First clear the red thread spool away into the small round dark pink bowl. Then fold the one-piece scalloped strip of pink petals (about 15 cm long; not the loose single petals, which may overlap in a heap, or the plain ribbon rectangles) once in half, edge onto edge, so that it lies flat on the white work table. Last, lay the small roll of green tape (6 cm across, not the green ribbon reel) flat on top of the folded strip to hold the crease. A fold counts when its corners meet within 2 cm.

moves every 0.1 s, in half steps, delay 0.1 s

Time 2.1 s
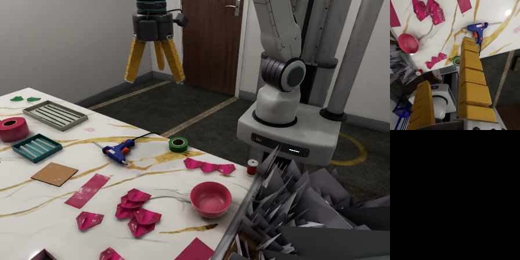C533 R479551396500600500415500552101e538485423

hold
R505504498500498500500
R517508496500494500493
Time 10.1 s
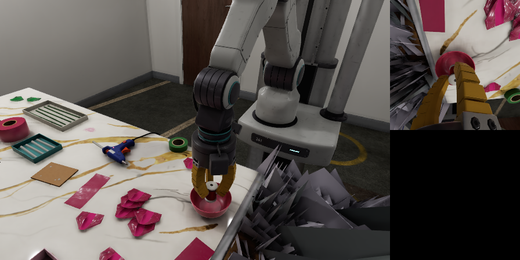C533 R511601350500600500408500540021e540497393

R500516500
R499510502500500500510
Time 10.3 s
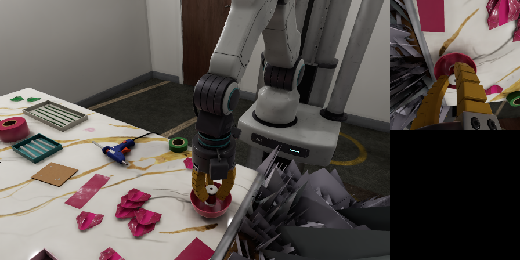C533 R511604350500600500408500540021e539499391

R499504502500500500507
hold
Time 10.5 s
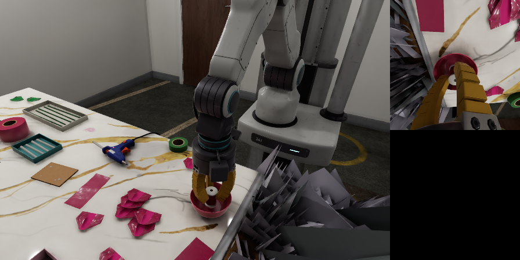C533 R511605350500600500408500540021e539499391

hold
hold
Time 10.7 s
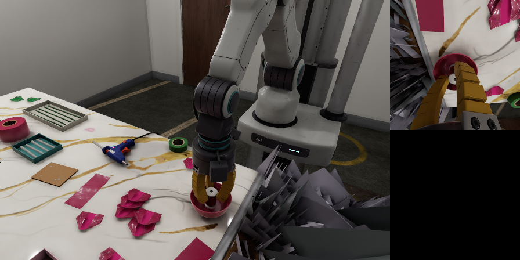C533 R511605350500600500408500540030e539499391

hold
hold
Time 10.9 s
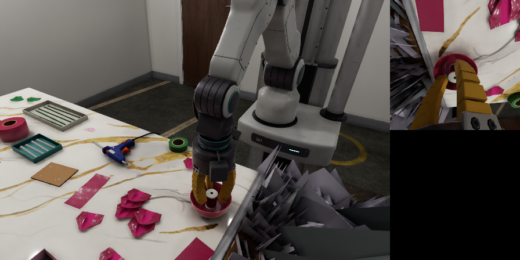C533 R511605350500600500408500540032e539499391

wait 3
R499500502
hold
hold
R500490500500500500506
R499476502500500500507
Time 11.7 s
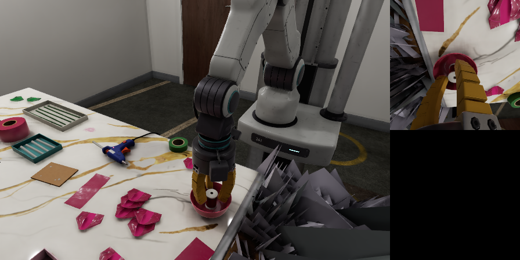C533 R511604350500600500408500540032e539499391

R501456503
R501446509500500500509
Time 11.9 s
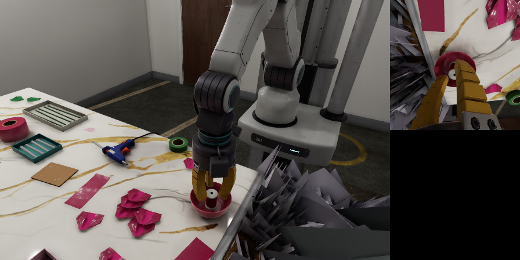C533 R512601350500600500408500540032e540498392

R502460542500506500500
R502480577500514500500
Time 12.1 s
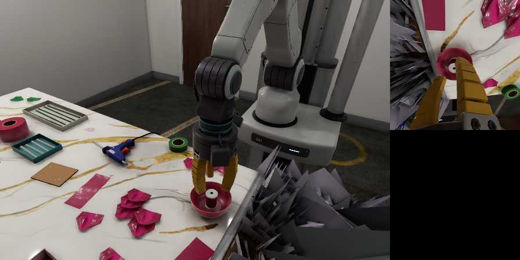C533 R512595352500600500409500540043e541495395

R505496596500518500500
R505506600501518498500
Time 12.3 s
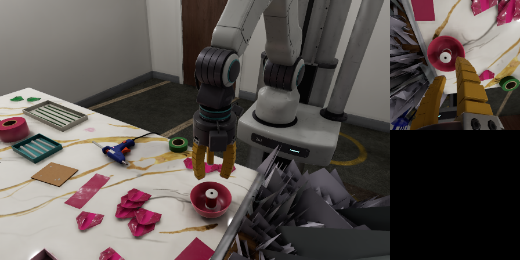C533 R512594362500600499411500546043e543491401

R504510602501518498500
R503512599500518500503
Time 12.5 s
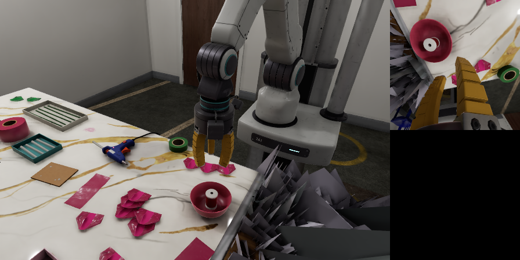C533 R512595376500600500416500554043e544486409

R504514591500518500500
R504518576501514498500
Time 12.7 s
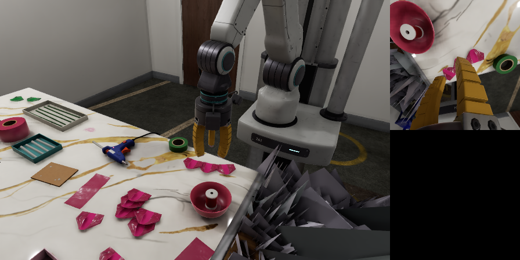C533 R513596384499600499418500558043e544485412

R502522546501508498500
R500524520
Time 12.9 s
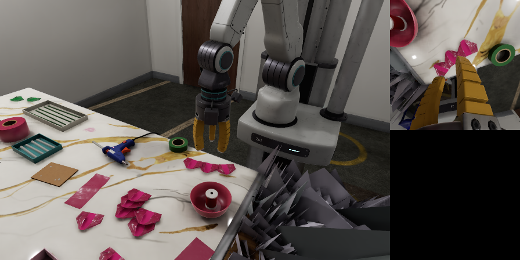C533 R513598391500600500421500562047e544484416

R498516504
hold
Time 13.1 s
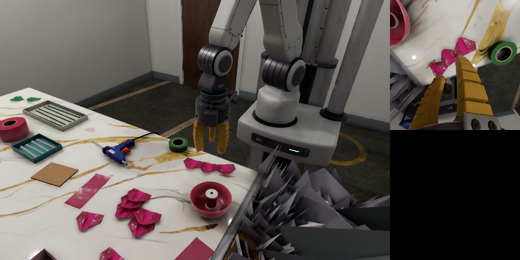C533 R513601392500600500422500562047e542485415

hold
hold
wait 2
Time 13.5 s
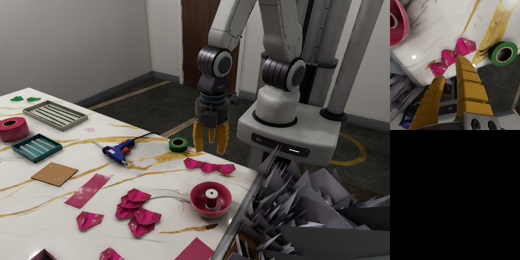C533 R513601392500600500422500562047e542485415

R499502497
hold
hold
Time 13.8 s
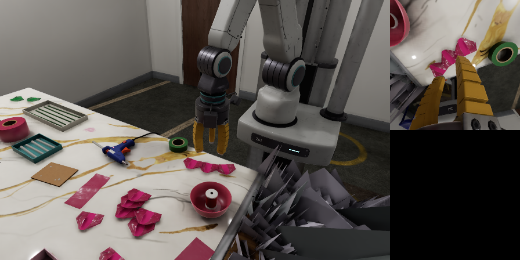C533 R513601392500600500422500562047e542485415

hold
R499508502
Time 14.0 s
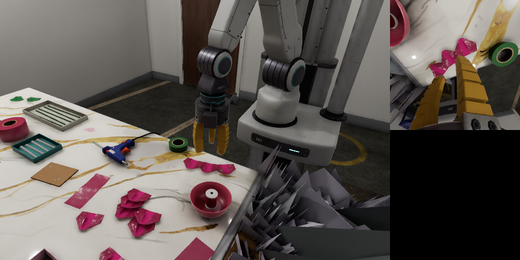C533 R513601392500600500422500562047e542485415

R499518502
R499534502
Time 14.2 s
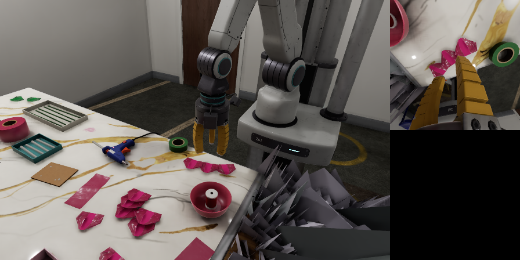C533 R513602392500600500422500562047e541485415

R500544500
R500544500
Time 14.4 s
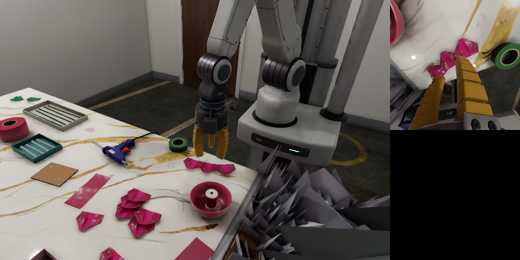C533 R513607392500600500422500562047e539487413

R500534500
R499524502
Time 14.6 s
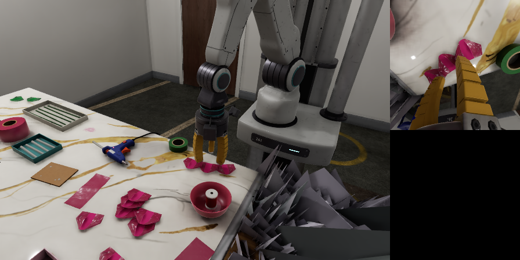C533 R513612392500600500422500562047e535491409

R499518502
R498510499500500500497
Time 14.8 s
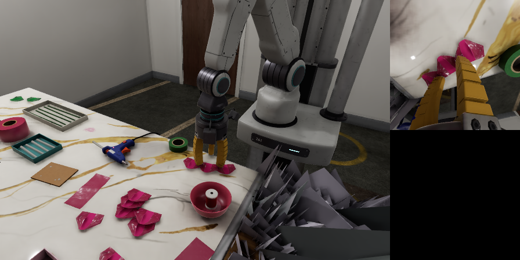C533 R513613392500600500422500562047e534491409

R500506500500500500490
hold
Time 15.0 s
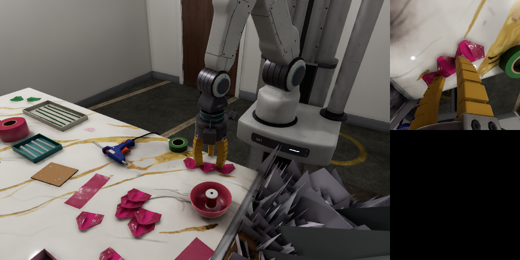C533 R513613392500600500422500562047e533492409

R500506500
hold
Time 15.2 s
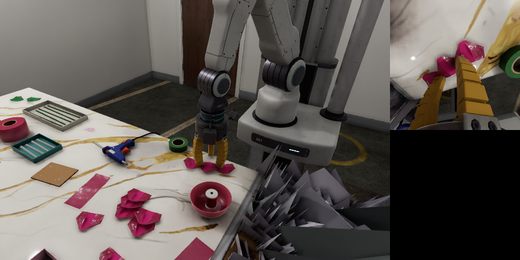C533 R513614392499600500422500562040e534492409

hold
R500506500
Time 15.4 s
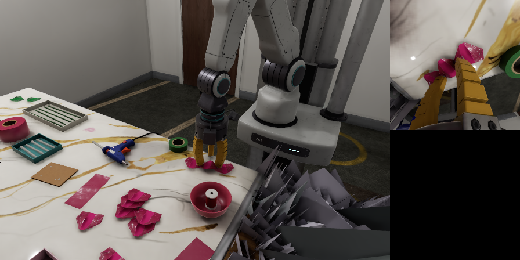C533 R513614392499600500422500562039e534492409

R500506500501500498497
hold
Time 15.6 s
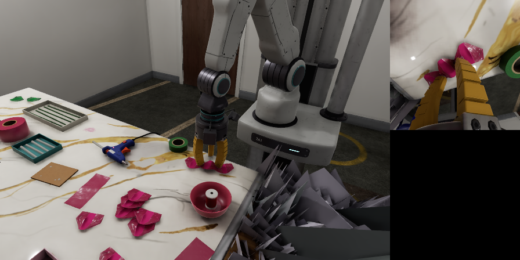C533 R513614392500600500422500562038e533492408

R500506500501500498490
hold
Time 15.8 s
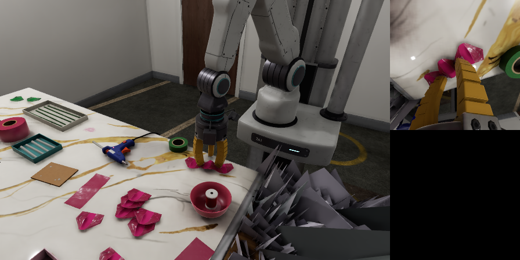C533 R513614392500600500422500562034e533492408

R501506498501500498490
R501506498500500500490
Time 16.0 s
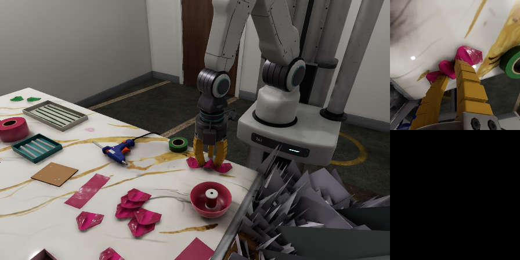C533 R513614392500600500422500562029e533492408

R499506497500500500490
R499506497501500498490
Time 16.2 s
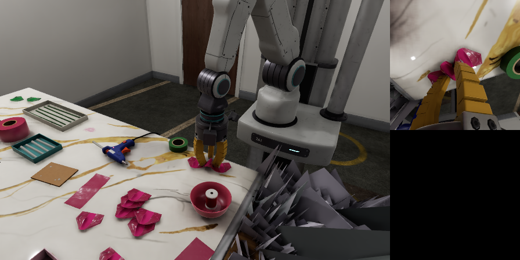C533 R513614392499600500422500562022e533492408

R499506497501500498490
R500506500501500498491
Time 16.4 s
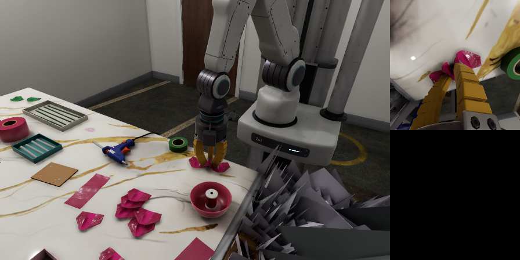C533 R513614391500600500422500562014e533492408

R500506500
hold
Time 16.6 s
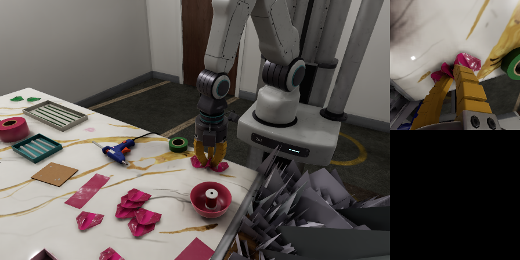C533 R513614391500600500422500562009e533492408

R500504500500500500495
R500504500500500500495
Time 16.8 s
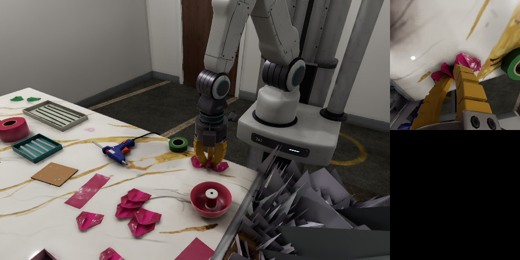C533 R513614391500600500422500562007e533492408

hold
hold
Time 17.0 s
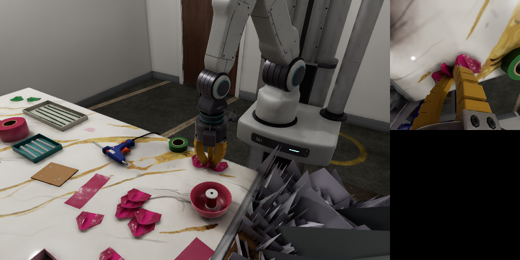C533 R513614391500600500422500562005e533492408

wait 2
R500504500500500500490
hold
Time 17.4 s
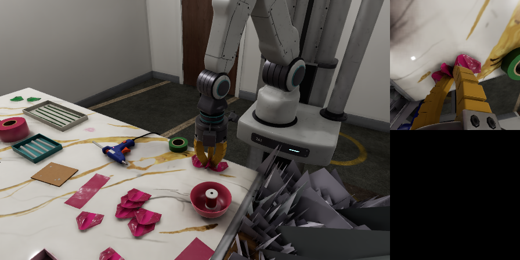C533 R513614391500600500422500562004e533492408

hold
hold
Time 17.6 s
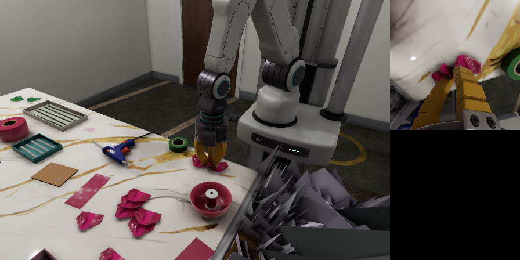C533 R513614391499600500422500562003e533492408

R500494500
R500482500
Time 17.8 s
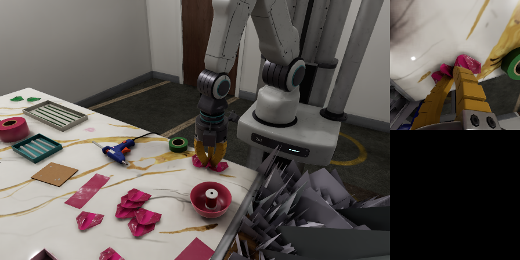C533 R513614391500600500422500562003e534492408

R498462499
R498446499501500498500
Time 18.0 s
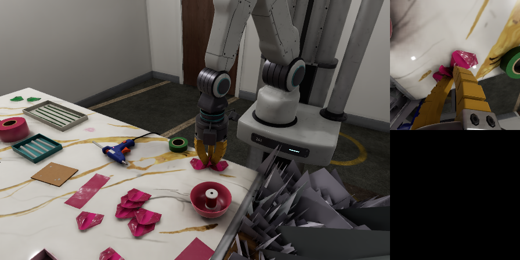C533 R513611391500600500422500562003e536490410

R499446502505492493500
R503454503511482485500
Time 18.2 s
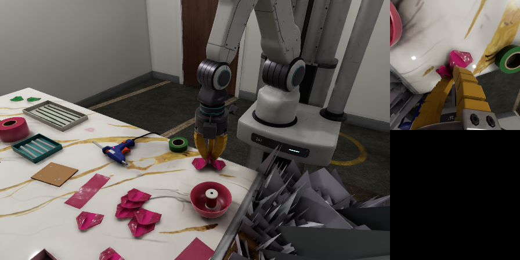C533 R513607391500600500422500562003e538488412

R505470504518466473500
R507484505521454461500
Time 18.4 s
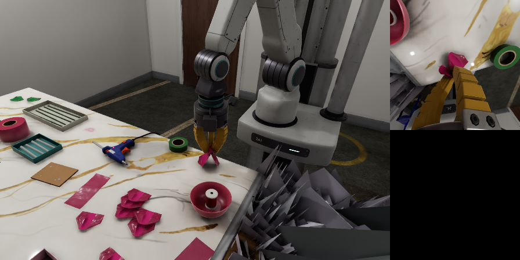C533 R513600391507600506416503554003e539487413

R507494505522450453500
R507496505519452451500
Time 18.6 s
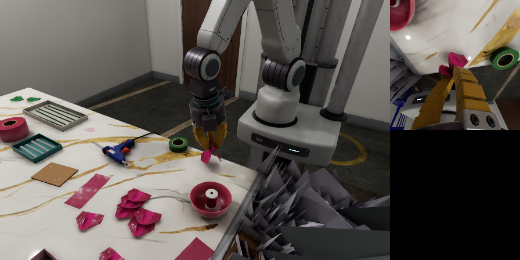C533 R514599392517598514410509543003e537489411

R506498507513454449500
R508498508510456446500
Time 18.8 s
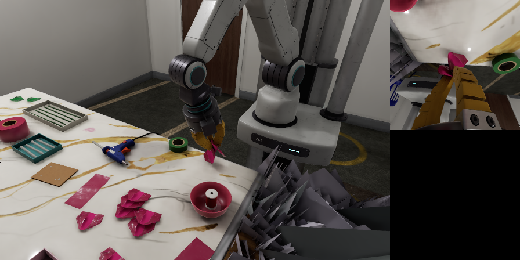C533 R515598393534590527407528523003e528497404

R508498508508460447500
R507498505503466451500
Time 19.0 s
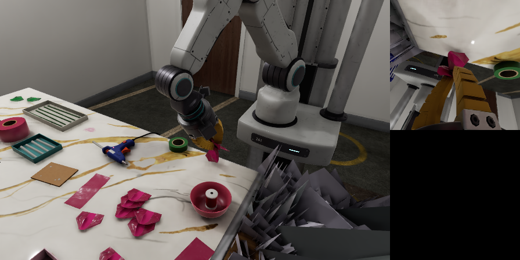C533 R515598393543583535410541513003e526500402

R504500502503480468500
R502500501
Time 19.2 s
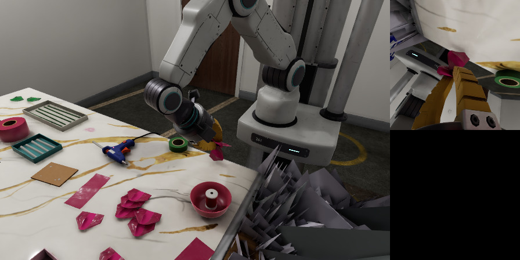C533 R516598394552574543418557502003e521506398

hold
hold
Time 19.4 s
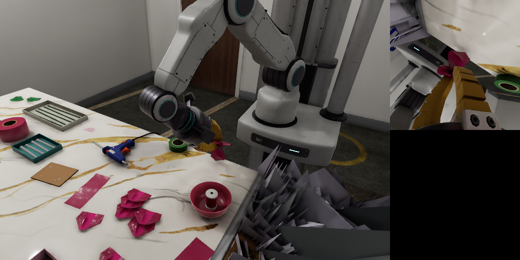C533 R516598394555571545421561500003e520509397

hold
hold
R495508496
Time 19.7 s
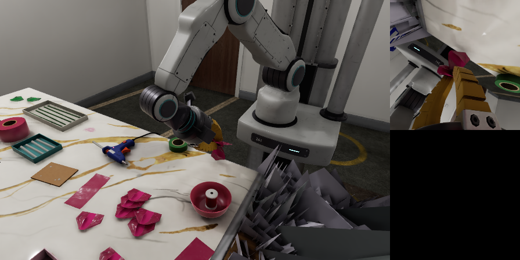C533 R516598394555571545421561500003e520508397

R489518491
R482526486
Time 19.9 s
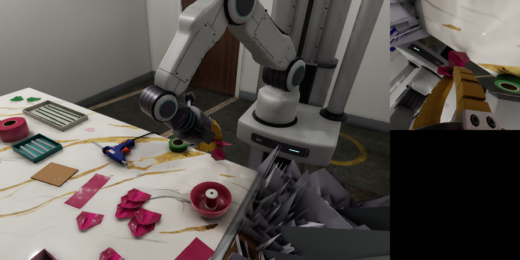C533 R516598394555571545421561500003e520509397

R477530482497500501500
R474532480496500505500
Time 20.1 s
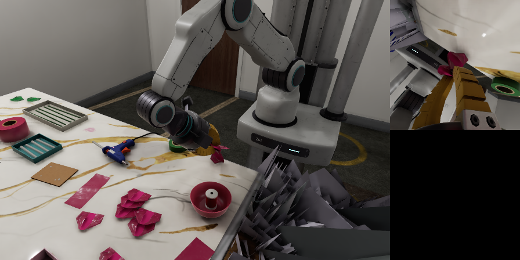C533 R514602391555571545421561500003e517514394

R474530480491500511500
R475526483485500520500
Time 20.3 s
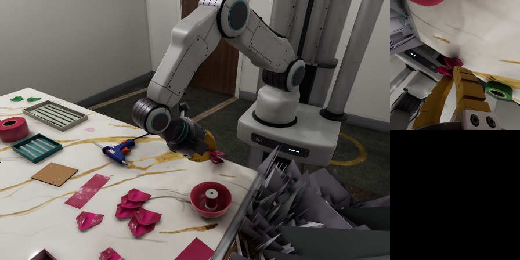C533 R511604390554572544420560500003e516515394

R478520484478500525500
R484516487473500532500
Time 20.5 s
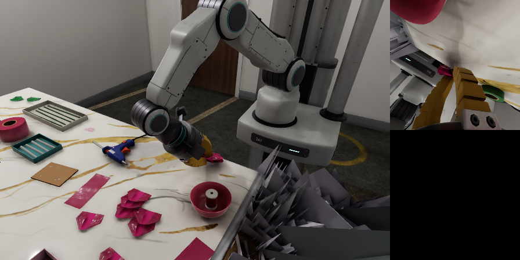C533 R508608387547579538415553496003e517513395

R487512490472500536500
R489506491472500534500
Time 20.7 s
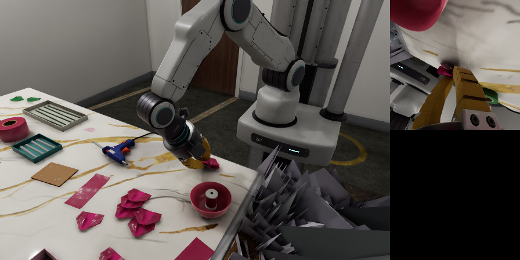C533 R507610386537588530409541491003e521507398

R490502493476500531529
R493500495485500520500
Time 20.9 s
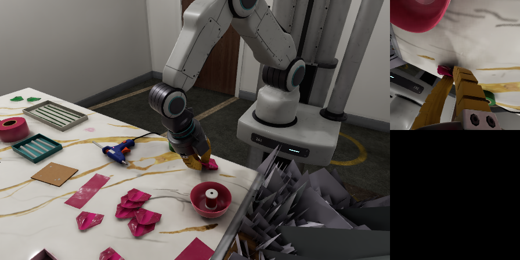C533 R505610385525594521405528487003e525502401

hold
hold
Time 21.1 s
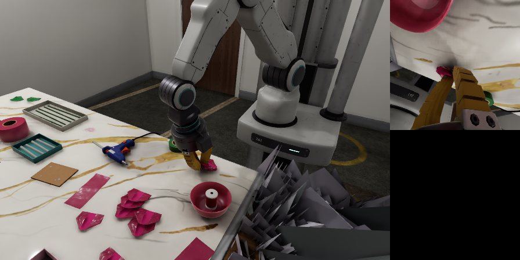C533 R505610385520597516404522486003e526500401

hold
hold
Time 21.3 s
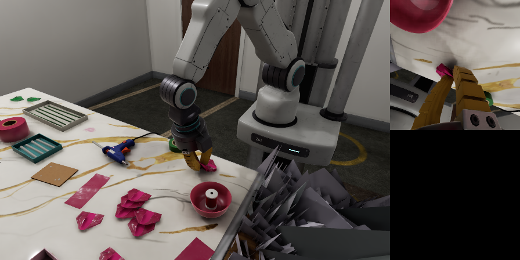C533 R505610384520597516404522486009e526500401

hold
hold
